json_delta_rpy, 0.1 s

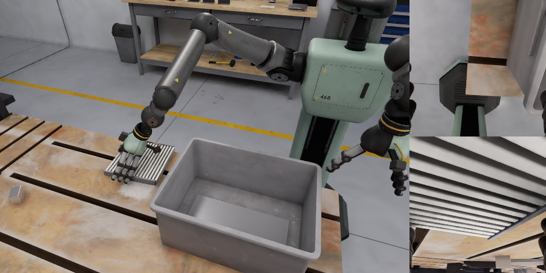R 551 -716 37, 28 -52 -81, 84 54 -6, 126, tips 0 -76 145, 23 74 147, 0 74 147, -23 73 147. L 557 25 236, -3 -4 -100, 2 -100 4, 126, tips 0 76 145, 23 -74 147, 0 -74 147, -23 -74 147. Camera 1119 -189 706, -75 -27 -61, -34 94 0

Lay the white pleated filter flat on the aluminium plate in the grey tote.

{"right": {"position": {"x": -10.8, "y": 1.1, "z": 0.3}}}
